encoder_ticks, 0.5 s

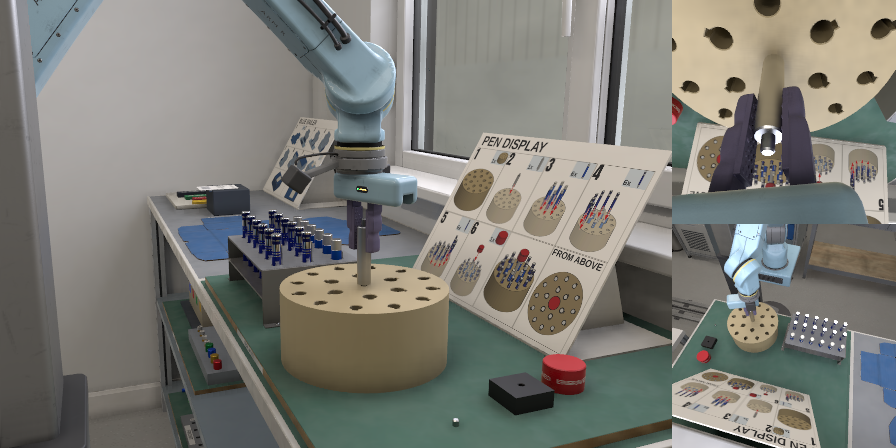R joints 68 31 -23 109 3 51 -48, 104 -474 167, 0 0 -100, 91 41 0, 17. Torso joints 524. Camera -627 -163 350, 92 -35 -20, -36 -93 0
2818,2395,1785,3287,2086,2630,1503,17,524

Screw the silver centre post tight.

2786,2405,1741,3282,2117,2641,1629,15,524
